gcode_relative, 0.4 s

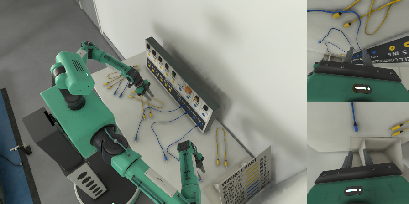R 405 -543 916, 10 -64 -77, 99 16 -1, 33. L 519 41 936, 24 -59 -77, 93 38 0, 28. Base. Camera -26 -627 2127, 37 43 -82, 77 -64 0

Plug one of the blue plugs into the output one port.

T1 G91 G1 X-0.2 Y0.4 Z0.3
T2 G91 G1 X-18.6 Y37.3 Z-5.0 A0.1 B0.1 C-13.9 S28.6
